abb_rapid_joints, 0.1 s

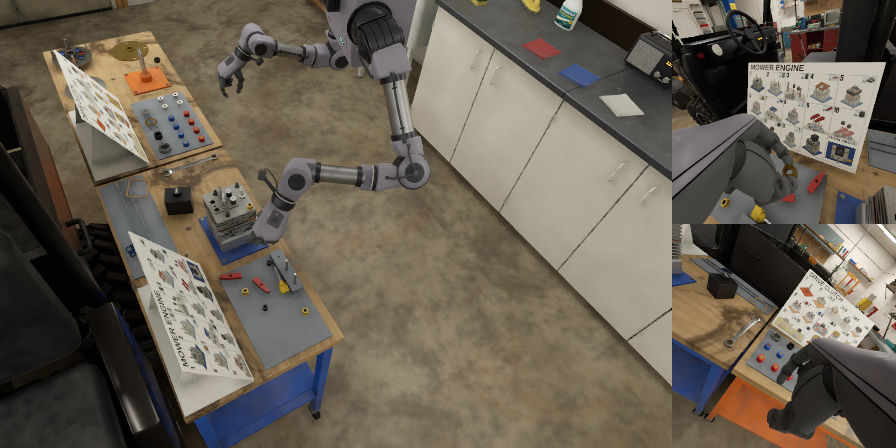R joints -16 5 125 9 -73 -7, 380 -268 158, -1 0 -100, 98 17 -1, 19, tips 15 22 124, 23 71 125, 5 43 74, -11 40 66, -27 37 60. L joints -18 41 116 11 -65 90, 433 456 209, 30 -29 -91, -53 -84 9, 5, tips 16 -33 124, 22 -61 125, 5 -45 66, -12 -42 59, -27 -39 53. Torso joints 630. Base. Camera 526 1228 1256, -25 -57 -78, -95 29 9
T_ROB_R: MoveAbsJ [-16.0,5.0,125.2,9.5,-72.7,-6.9], vmax, fine, tool0;
T_ROB_R: g_MoveTo 19.5;
T_ROB_R: Set_thumb [15.1,22.4,124.3];
T_ROB_R: Set_index [22.6,70.5,125.4];
T_ROB_R: Set_middle [5.0,43.3,74.2];
T_ROB_R: Set_ring [-11.3,40.1,66.0];
T_ROB_R: Set_little [-27.0,37.5,60.0];
T_ROB_L: MoveAbsJ [-17.6,41.3,116.5,11.0,-65.4,89.7], vmax, fine, tool0;
T_ROB_L: g_MoveTo 4.6;
T_ROB_L: Set_thumb [15.6,-33.0,124.2];
T_ROB_L: Set_index [21.7,-60.7,125.4];
T_ROB_L: Set_middle [5.0,-44.6,65.7];
T_ROB_L: Set_ring [-11.6,-41.7,58.6];
T_ROB_L: Set_little [-27.4,-38.9,53.4];
Set_torso [629.5];
Set_base [0.0,0.0,0.0];

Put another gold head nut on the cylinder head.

T_ROB_R: MoveAbsJ [-16.0,4.9,125.2,9.6,-72.7,-6.9], vmax, fine, tool0;
T_ROB_R: Set_thumb [14.8,22.5,123.7];
T_ROB_R: Set_index [22.1,70.7,125.4];
T_ROB_R: Set_middle [5.0,43.2,73.6];
T_ROB_R: Set_ring [-11.3,40.1,65.4];
T_ROB_R: Set_little [-27.1,37.7,60.3];
T_ROB_L: MoveAbsJ [-11.1,30.6,117.2,8.1,-71.3,78.7], vmax, fine, tool0;
T_ROB_L: g_MoveTo 0.0;
T_ROB_L: Set_thumb [16.7,-37.5,123.0];
T_ROB_L: Set_index [21.6,-56.7,124.0];
T_ROB_L: Set_middle [5.0,-44.6,65.2];
T_ROB_L: Set_ring [-11.7,-41.6,58.9];
T_ROB_L: Set_little [-27.7,-38.8,53.6];
Set_base [0.0,-0.2,0.0];
